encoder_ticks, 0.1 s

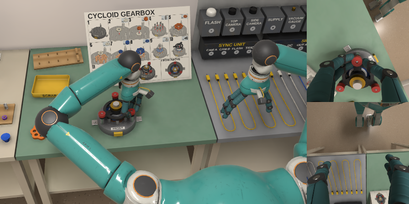R joints 139 66 -47 117 131 -115 7, 346 -136 205, 0 0 -100, 0 100 0, 126, tips 0 -75 146, 12 74 147, -12 74 147. L joints 129 81 -69 110 -71 100 -154, 488 223 89, 3 -2 -100, -83 56 -4, 18, tips 0 18 145, 12 -17 147, -12 -18 147. Torso joints 280. Base. Camera -418 302 1081, 68 -12 -72, -13 -99 4
3626,2804,1510,3380,3537,738,2122,126,0,-75,146,12,74,147,-12,74,147,3511,2973,1267,3296,1238,3183,300,18,0,18,145,12,-17,147,-12,-18,147,280,0,0,2048

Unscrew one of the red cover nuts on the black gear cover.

3628,2804,1510,3378,3538,737,2122,126,0,-75,146,12,74,147,-12,74,147,3536,2973,1237,3299,1240,3176,518,1,0,1,138,12,-5,142,-12,-7,143,279,0,0,2048
